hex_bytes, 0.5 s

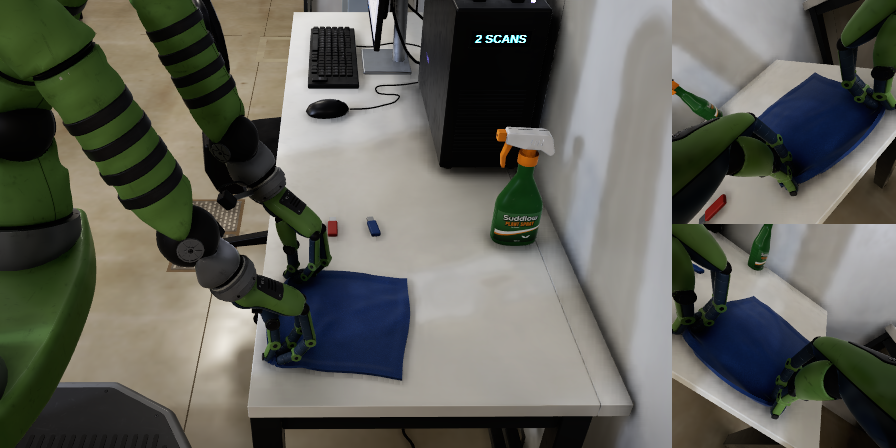R -84 747 700, -4 100 0, 100 4 6, 4, tips 15 30 146, 23 48 144, 6 49 144. L -64 747 880, -4 100 1, -96 -4 28, 5, tips 15 -28 146, 23 -47 144, 6 -49 143. Camera 1493, 0 59 81, 100 0 0

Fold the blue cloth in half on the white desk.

7F08616D6800800800FFF81393C7DF7D57487A78027BC7CF7ED7A16D9800800800FFF8216737D27CF8B67988008617D1
